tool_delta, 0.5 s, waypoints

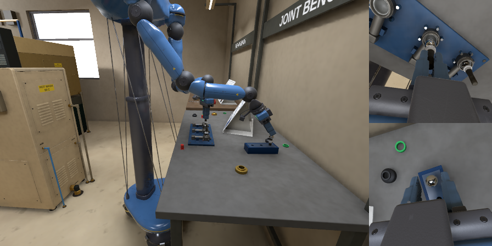R 440 309 808, 57 82 -8, -15 0 -99, 36. L 137 303 1046, 0 100 0, 36 0 -93, 11. Base. Camera 424, 0 31 95, 100 0 0

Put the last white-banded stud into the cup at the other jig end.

R490500534499501500464 L500499531500500500489 B500500500
